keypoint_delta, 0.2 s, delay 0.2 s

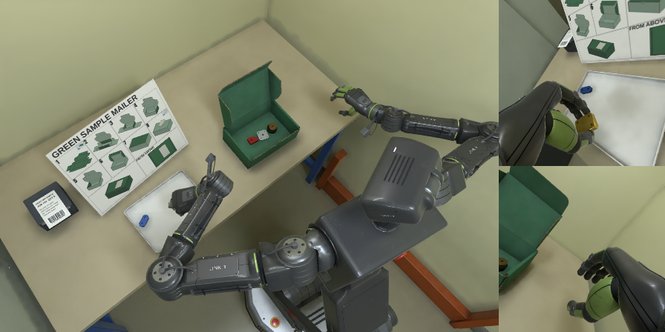R 425 1091 809, -34 85 39, -56 -52 64, 45, tips 15 17 125, 21 77 125, 4 77 125, -13 77 121, -27 80 110. L -118 1164 422, -4 100 -1, 99 4 10, 23, tips 15 -25 124, 24 -62 125, 6 -63 125, -10 -42 56, -22 -42 51. Base. Camera 1280, 8 89 44, 100 -8 0

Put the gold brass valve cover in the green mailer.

R500500500503503498498498503t500500500i500501500m500499500r500500500l500500500 L545493548487499492517501512t502482495i499509497m500508497r500500500l501501500 B500500500
